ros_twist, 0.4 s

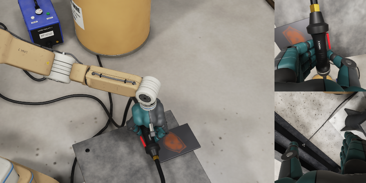R 661 -242 696, 0 0 -100, 0 100 0, 156, tips 0 -96 181, 43 93 184, 14 93 184, -14 93 184, -43 93 184. L 553 443 619, 1 1 -100, -86 -52 -1, 35, tips 0 34 180, 43 -27 184, 14 -27 184, -14 -27 184, -43 -27 184. Camera 790 -270 1923, -21 54 -81, 93 38 1

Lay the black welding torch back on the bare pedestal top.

right_twist: {linear: {x: 0.000, y: 0.001, z: 0.000}, angular: {x: 0.00, y: 0.00, z: 0.00}}
right_gripper: {position: 0.156}
right_thumb: {thumb_x: 0.000, thumb_y: 0.000, thumb_z: 0.000}
right_index: {index_x: 0.000, index_y: 0.000, index_z: 0.000}
right_middle: {middle_x: 0.000, middle_y: 0.000, middle_z: 0.000}
right_ring: {ring_x: 0.000, ring_y: 0.000, ring_z: 0.000}
right_little: {little_x: 0.000, little_y: 0.000, little_z: 0.000}
left_twist: {linear: {x: -0.062, y: -0.075, z: -0.031}, angular: {x: 0.01, y: 0.00, z: -0.09}}
left_gripper: {position: 0.020}
left_thumb: {thumb_x: 0.000, thumb_y: 0.000, thumb_z: 0.000}
left_index: {index_x: 0.000, index_y: 0.000, index_z: 0.000}
left_middle: {middle_x: 0.000, middle_y: 0.000, middle_z: 0.000}
left_ring: {ring_x: 0.000, ring_y: 0.000, ring_z: 0.000}
left_little: {little_x: 0.000, little_y: 0.000, little_z: 0.000}
